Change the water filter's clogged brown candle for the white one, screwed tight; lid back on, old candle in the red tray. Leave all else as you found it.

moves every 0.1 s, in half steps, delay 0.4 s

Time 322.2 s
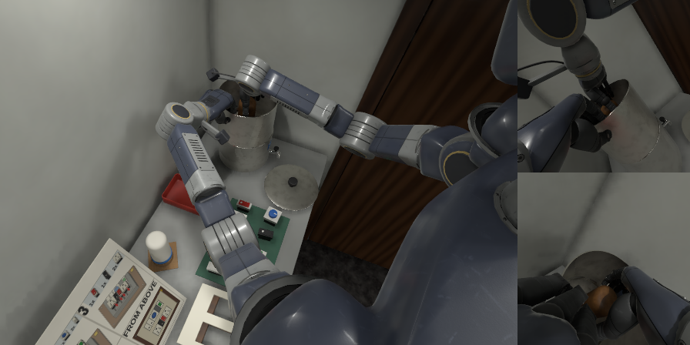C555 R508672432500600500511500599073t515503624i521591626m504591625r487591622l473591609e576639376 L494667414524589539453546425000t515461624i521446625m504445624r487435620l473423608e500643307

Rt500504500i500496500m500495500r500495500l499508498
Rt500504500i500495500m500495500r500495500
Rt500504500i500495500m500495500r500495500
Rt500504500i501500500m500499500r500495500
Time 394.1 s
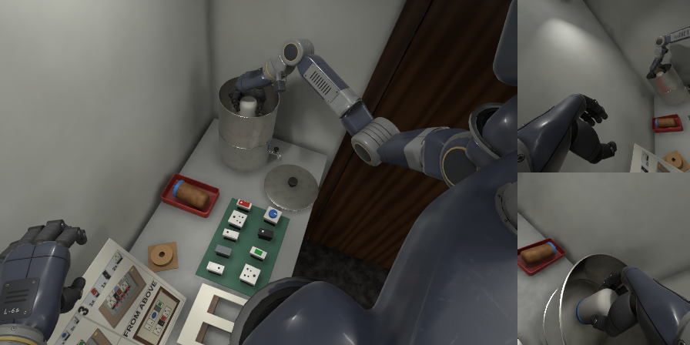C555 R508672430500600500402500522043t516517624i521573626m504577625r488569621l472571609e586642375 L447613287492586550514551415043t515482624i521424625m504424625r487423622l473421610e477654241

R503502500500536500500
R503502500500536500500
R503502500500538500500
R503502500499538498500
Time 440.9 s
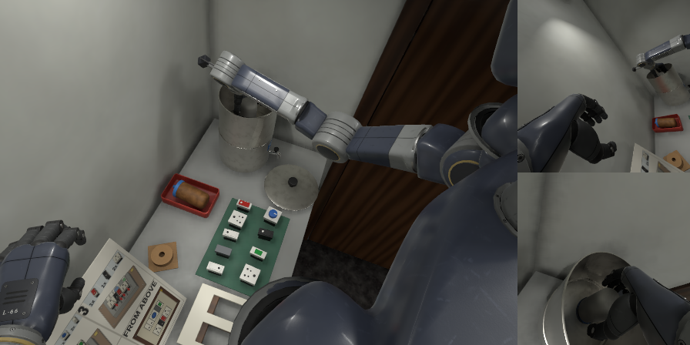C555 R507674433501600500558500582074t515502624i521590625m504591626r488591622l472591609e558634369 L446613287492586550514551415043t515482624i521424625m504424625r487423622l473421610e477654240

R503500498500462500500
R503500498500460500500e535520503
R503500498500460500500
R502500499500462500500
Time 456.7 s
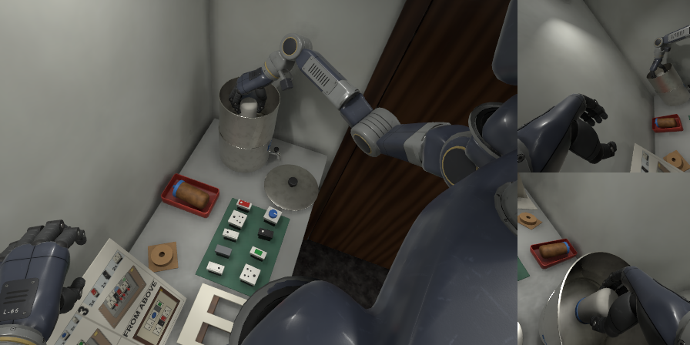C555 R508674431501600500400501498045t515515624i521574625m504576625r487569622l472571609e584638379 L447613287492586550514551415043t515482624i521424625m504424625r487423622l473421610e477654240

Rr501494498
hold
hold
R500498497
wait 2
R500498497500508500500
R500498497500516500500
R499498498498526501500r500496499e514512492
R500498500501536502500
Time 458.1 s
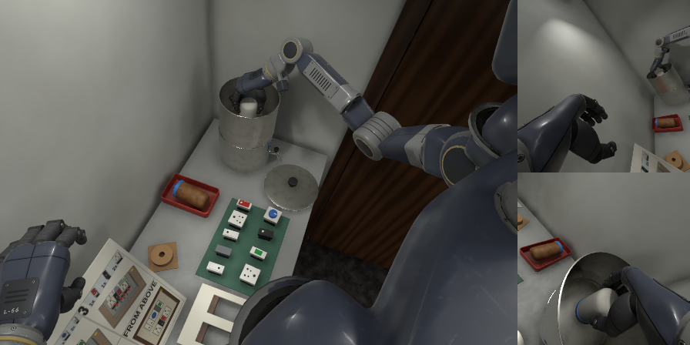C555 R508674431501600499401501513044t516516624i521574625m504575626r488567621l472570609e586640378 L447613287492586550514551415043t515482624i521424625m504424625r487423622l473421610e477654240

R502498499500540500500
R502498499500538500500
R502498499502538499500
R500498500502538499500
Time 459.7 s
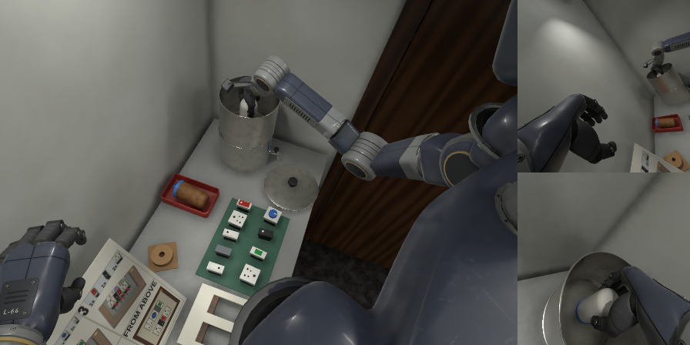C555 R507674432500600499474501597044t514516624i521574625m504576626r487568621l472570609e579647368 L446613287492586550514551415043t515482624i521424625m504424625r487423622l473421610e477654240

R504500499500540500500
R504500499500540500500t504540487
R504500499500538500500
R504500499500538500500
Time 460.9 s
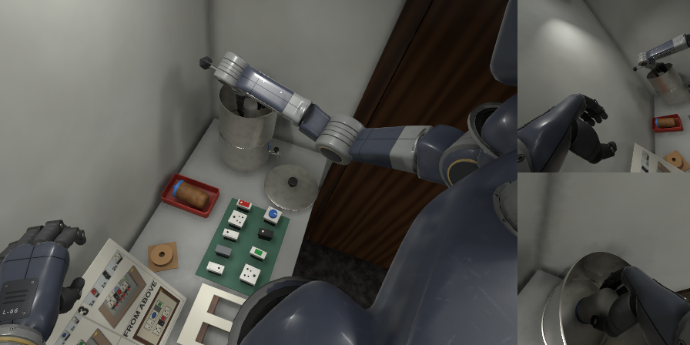C555 R508674433500600500553500584044t515516624i521574625m504576626r487568621l472570609e560636370 L446613287492586550514551415043t515482624i521424625m504424625r487423622l473421610e477654240

Rt499500500i500499500m500499500r500500501
Rt500499500i500501500m500501500r500502500l500502500
Rt500498500i499502500m500503500r500503499l500503500
Rt500497500i499503500m500504500r500504499l500505500
Rt499493500i500507500m500507500r500512500l500512500
Rt499487499i500517499m500514499r500519501l500520499
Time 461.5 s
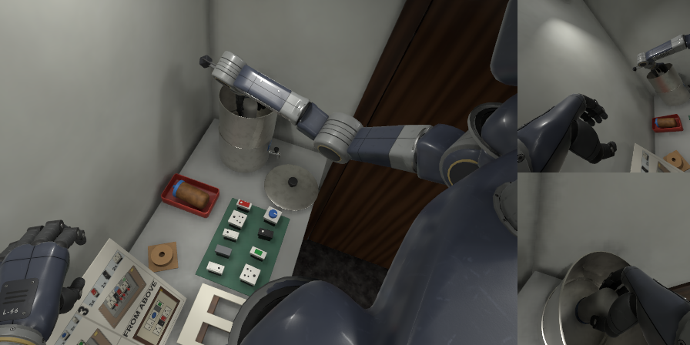C555 R508674433500600500558500581046t515515625i522575626m504576626r487568622l472570609e559635370 L446613287492586550514551415043t515482624i521424625m504424625r487423622l473421610e477654240

Rt500490499i500513499m500510499
Rt500495500i500506500r500510500
Rt500500501
Rt500501500
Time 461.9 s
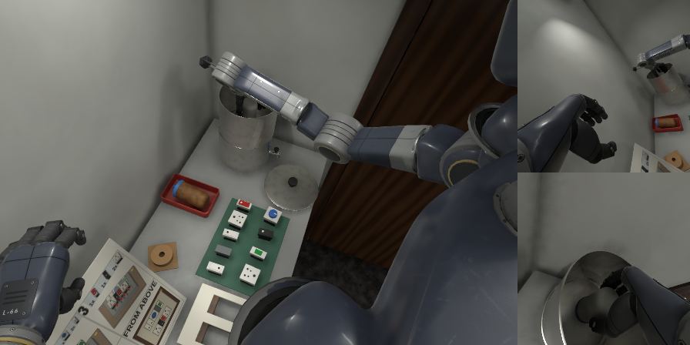C555 R508674432500600499558500581055t515511625i521579626m504581626r487574621l472576610e559635369 L446613287492586550514551415043t515482624i521424625m504424625r487423622l473421610e477654240

R503498500t500501500m500499500
hold
hold
hold
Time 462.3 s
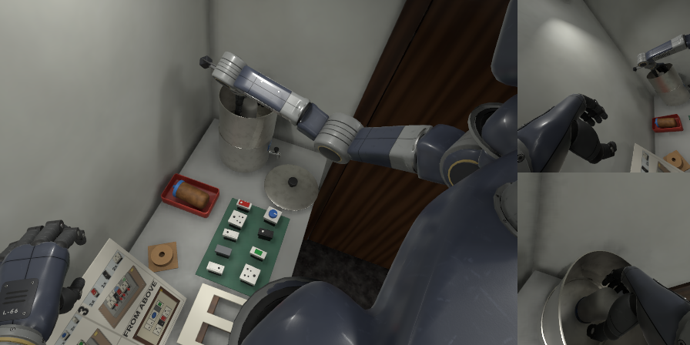C555 R508674432500600500558500582075t515502625i521591626m504591625r487591622l472592608e559635369 L446613287492586550514551415043t515482624i521424625m504424625r487423622l473421610e477654240

hold
hold
R504500499
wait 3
R502498499500492500500
R502498499500482500500
R502500499500472500500
R502500499500466500500
R502498499500462500500
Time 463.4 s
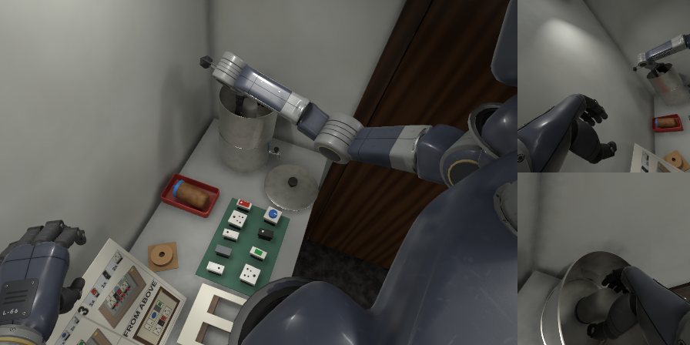C555 R508674433500600500557500582073t515503624i521591626m504591625r487591622l472592608e559635370 L446613287492586550514551415043t515482624i521424625m504424625r487423622l473421610e477654240

R502498499501462502500
R502498499501462502500
R503500498500462500500
R503498498500462500500e532514503
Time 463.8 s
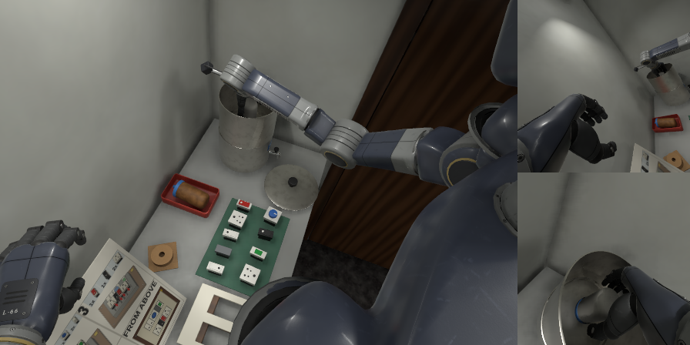C555 R508674432501600500541500591073t515503624i521591626m504591625r487591622l472592608e564639369 L446613287492586550514551415043t515482624i521424625m504424625r487423622l473421610e477654240

R500498497498460501500
R500498497498460501500
R503498498500462500500
R503498498500462500500
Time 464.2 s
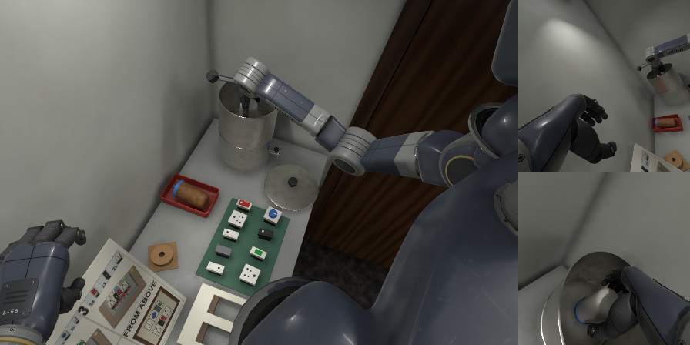C555 R508674432501600500513500599073t515503624i521591626m504591625r487591622l472592608e571644368 L446613287492586550514551415043t515482624i521424625m504424625r487423622l473421610e477654240

R503498498500462503500
R503500498500462503500
R503498498500462500500
R502498496500462500500
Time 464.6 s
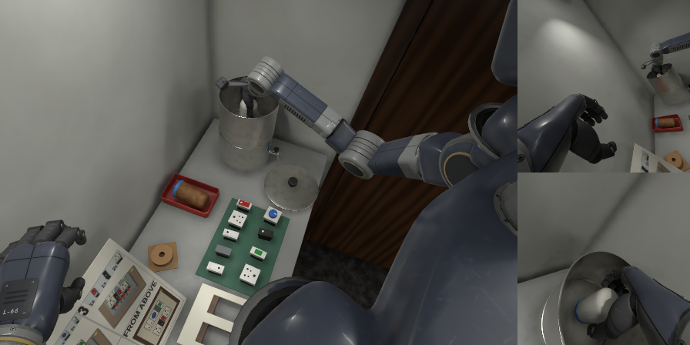C555 R507674432501600500479500598073t515503624i521591626m504591625r487591622l472592608e577647368 L446613287492586550514551415043t515482624i521424625m504424625r487423622l473421610e477654240

R500498497500462500500
R503498498500462500500
R503498498500462500500
R503500498498462501500
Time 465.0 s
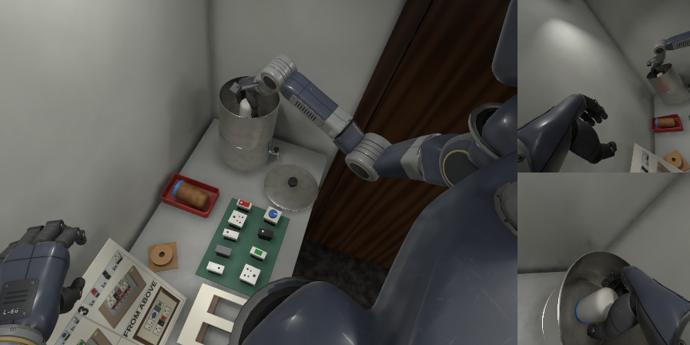C555 R508674431501600500452500588073t515503624i521591626m504591625r487591622l472592608e582648368 L446613287492586550514551415043t515482624i521424625m504424625r487423622l473421610e477654240

R503498498498460501500e514488515
R504498499501460502500
R504498499501462502500
R504498499500462500500
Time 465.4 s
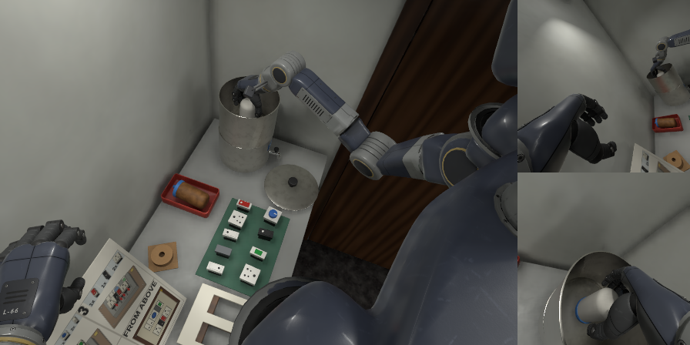C555 R507674431501600500429501570073t515503624i521591626m504591625r487591622l472592608e585648369 L446613287492586550514551415043t515482624i521424625m504424625r487423622l473421610e477654240

R503496498500462500500
R503500498500462500500
R503500498500462500500
R503498498498462501500
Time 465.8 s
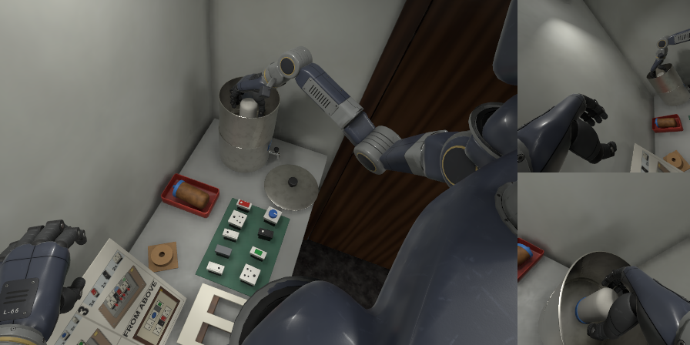C555 R508674431500600500411500546073t515503624i521591626m504591625r487591622l472592608e588646372 L447613287492586550514551415043t515482624i521424625m504424625r487423622l473421610e477654240

R504496499498462501500
R504498499500468500500
R503498498500478500500
R502498499500490500500
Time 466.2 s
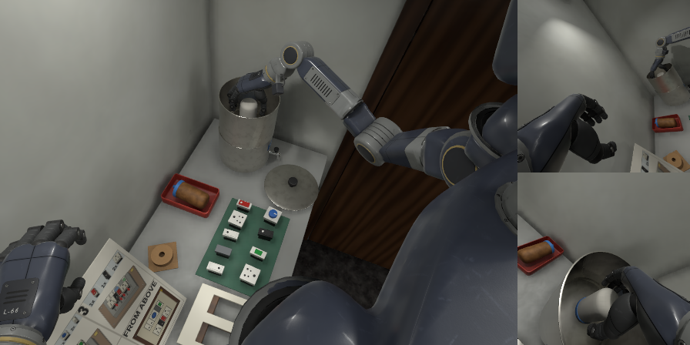C555 R508674430500600500402500518073t515503624i521591626m504591625r487591622l472592608e587642375 L446613287492586550514551415043t515482624i521424625m504424625r487423622l473421610e477654240

hold
hold
R503498498500500500500
Rt500504500i500497500m500496500r500497500l500496501
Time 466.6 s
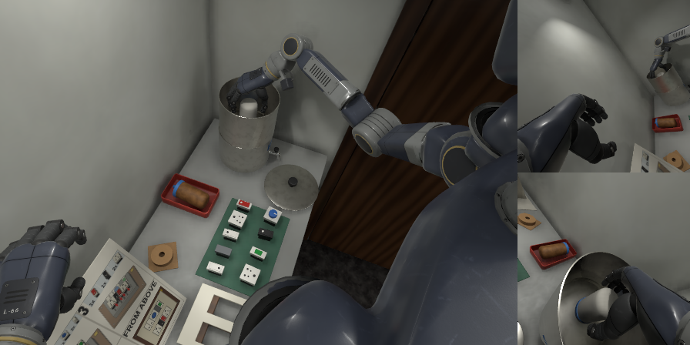C555 R508673430500600500400500498073t515503624i521591626m504591625r487591622l472592608e585638379 L446613287492586550514551415043t515482624i521424625m504424625r487423622l473421610e477654240

R502500499t500505500i500496500m500495500r500496500l500495501
Rt500505500i500496500m500495500r500496500l500496500
Rt500505500i500496500m500495500r500496500l500500499
Rt500505500i500496500m500495500r500495500l499502499
Rt500505500i500496500m500495500r500495500l499503498
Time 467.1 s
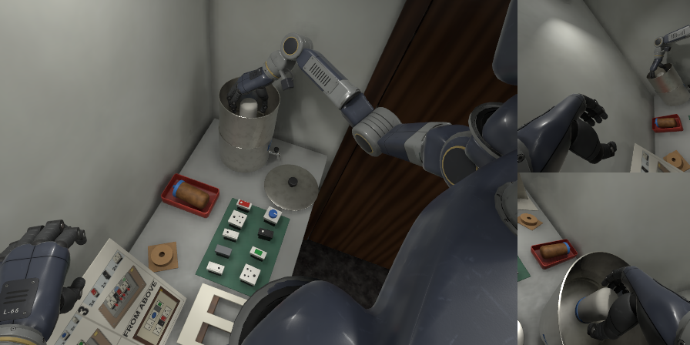C555 R509673430500600500400500497072t515503624i521590626m504590625r487591622l472590609e585638379 L446613287492586550514551415043t515482624i521424625m504424625r487423622l473421610e477654240

Rt500504500i500496500m500495500r500495500l499503498
Rt500504500i500495500m500495500r500495500l499503498
Rt500504500i500495500m500495500r500495500l499508498
Rt500499500i500495500m500495500r500495500
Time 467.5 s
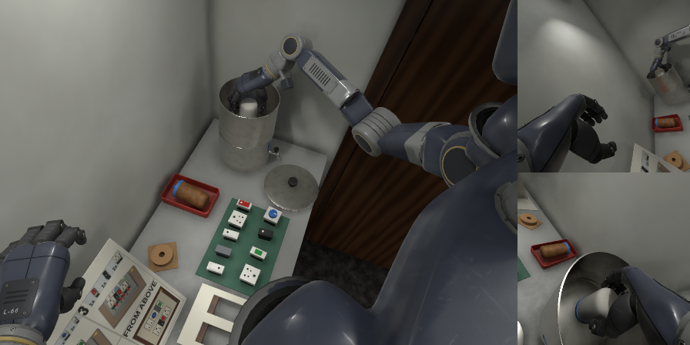C555 R508673430500600500400500497058t515511624i521584626m504582625r487584622l473583611e585638379 L446613287492586550514551415043t515482624i521424625m504424625r487423622l473421610e477654240

Rt500499500i500495500m500501500r500494500
Ri500494500m500501500r500494500
Rt500501500i500499500m500499500
Rt501516498i500492498m500494499
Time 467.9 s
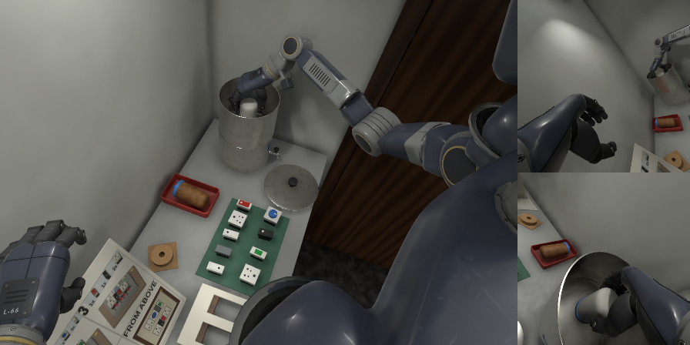C555 R508673430500600500400500497049t515514624i521578626m504577625r487578622l473586610e585638379 L446613287492586550514551415043t515482624i521424625m504424625r487423622l473421610e477654240

Rt502531493i499485496m501491497l500499500
Rt503540488i499479494m501488496l500498501
hold
Rt503538488i499477494m500486497r500498500l500498501
hold
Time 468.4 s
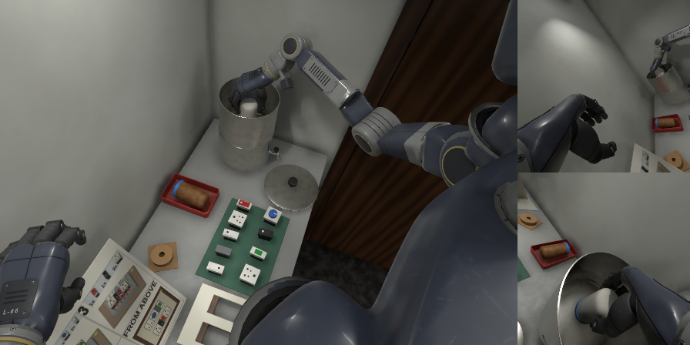C555 R508673430500600500400500497046t515515624i521575625m504576625r487571622l472590609e585638379 L446613287492586550514551415043t515482624i521424625m504424625r487423622l473421610e477654240

Rl501500500
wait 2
R502498499500508500500
R500498500500518500500
R500498500500528500500
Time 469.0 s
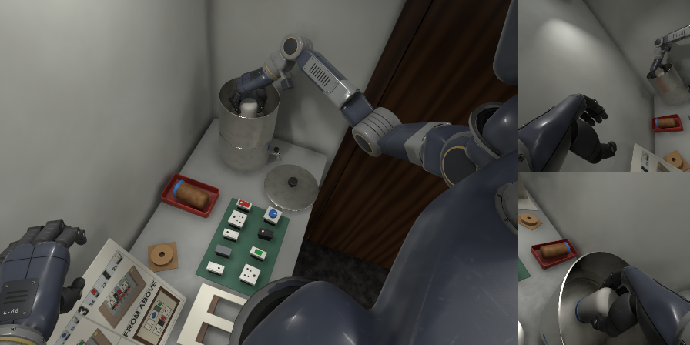C555 R509673430500600500400500497044t516517624i521575625m503576625r487569622l472588610e585638379 L447613287492586550514551415043t515482624i521424625m504424625r487423622l473421610e477654240

R499500498500534500500
R500500500500538500500
R500498500500540500500
R500500500500540500500
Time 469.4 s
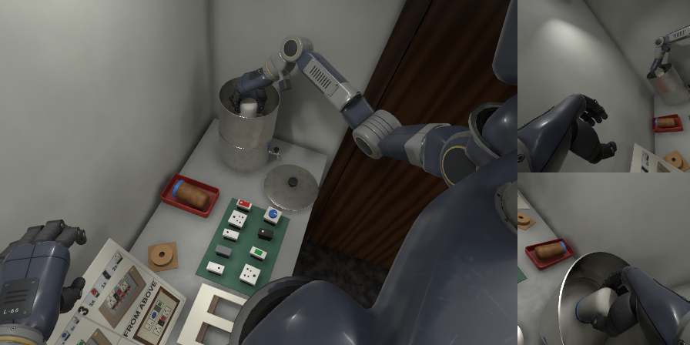C555 R508673430500600499400500506044t516517624i521575625m503576625r487569622l473588610e586639378 L446613287492586550514551415043t515482624i521424625m504424625r487423622l473421610e477654240

R499500498502538499500e504512489
R499500498502538499500
R500500500500538500500
R500500500500538500500
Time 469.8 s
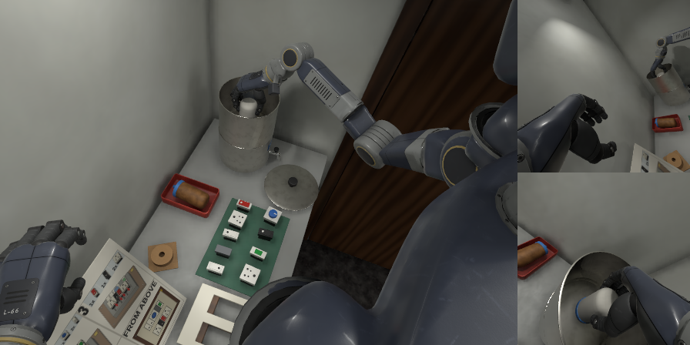C555 R508673431500600499406501535044t516517624i521575625m503576625r487569622l473588610e587643374 L447613287492586550514551415043t515482624i521424625m504424625r487423622l473421610e477654240

R498500501500540500500t502538488m501486496
R498500501500540500500
R500500500500538500500
R500500500500538500500r501495498
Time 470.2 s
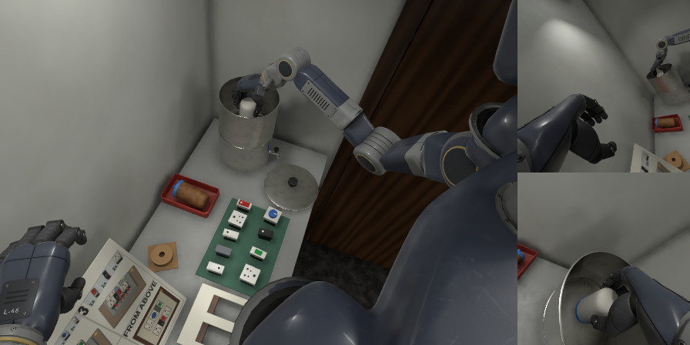C555 R508674431500600500420501560044t515517624i521575625m503576625r487569622l473588610e587646371 L447613287492586550514551415043t515482624i521424625m504424625r487423622l473421610e477654240

R500500500500538500500
R500502500500538500500
R500500500500540500500
R500500500500540500500
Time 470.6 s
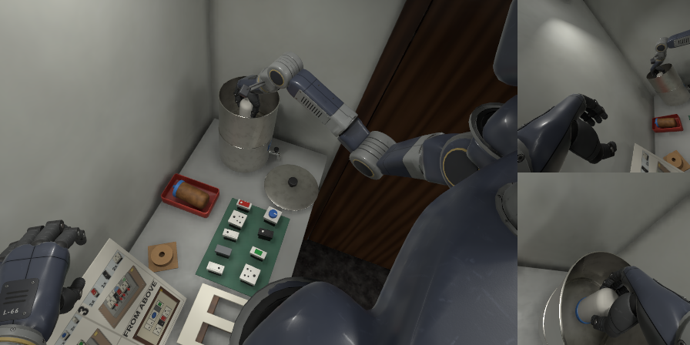C555 R507674431500600500441500581044t514517624i521574625m503576625r487570622l473588610e585648369 L446613287492586550514551415043t515482624i521424625m504424625r487423622l473421610e477654240

R500500500500538500500
R500500500500538500500
R500500500502538499500
R500500500500538497500
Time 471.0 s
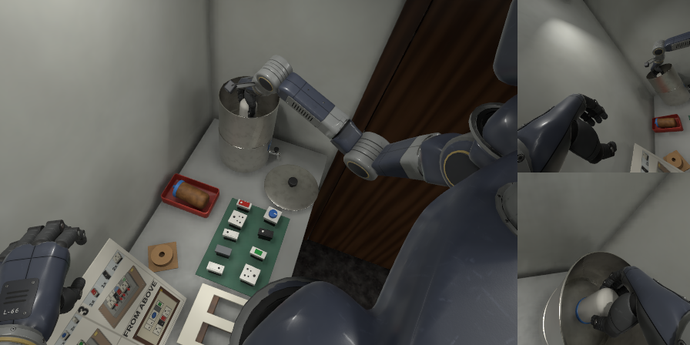C555 R507674431500600500468500595044t514517624i521574625m503576625r488569621l473588610e581648368 L447613287492586550514551415043t515482624i521424625m504424625r487423622l473421610e477654240

R500500500499540498500
R503500500500540500500e472478509
R503500500500538500500
R501500502500538500500
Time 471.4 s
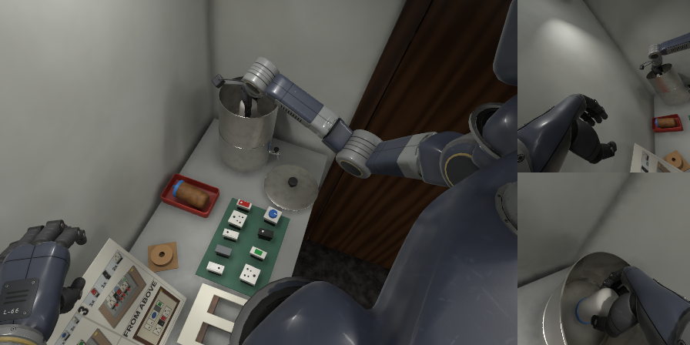C555 R507674432500600500496500600044t514517624i521574625m503576625r488569621l473588610e575646368 L447613287492586550514551415043t515482624i521424625m504424625r487423622l473421610e477654240

R501500502500538500500
R504500502500538500500
R504500502500538500500
R503500500500532500500
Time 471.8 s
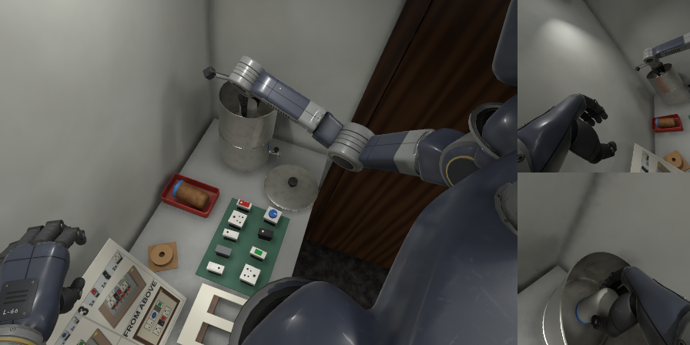C555 R507674432500600500526500597044t514517624i521574625m503576625r488569621l473588610e569642369 L446613287492586550514551415043t515482624i521424625m504424625r487423622l473421610e477654240

R503500500500522500500t505539488m501485496r500496499
R503500500499512498500
hold
hold
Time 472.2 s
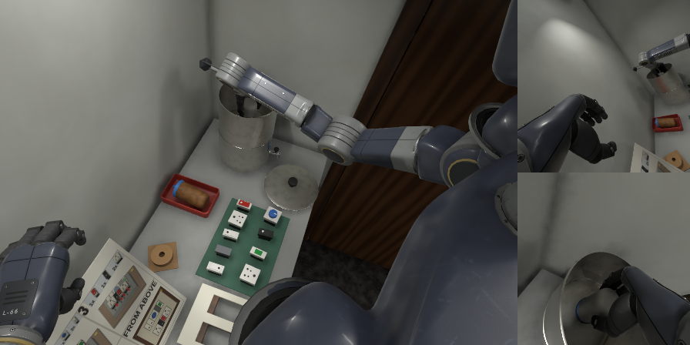C555 R507674433500600500552500586044t514517624i521574625m503576625r488569621l473588610e562636370 L446613287492586550514551415043t515482624i521424625m504424625r487423622l473421610e477654240

Rt503530492i500483496m501489497r500497499
Rt501510498i500494499m500496499r500499500
Rt500499500i500501500m500501500r500501500l500501500
Rt500498500i499502500m500502500r500503500l500502499
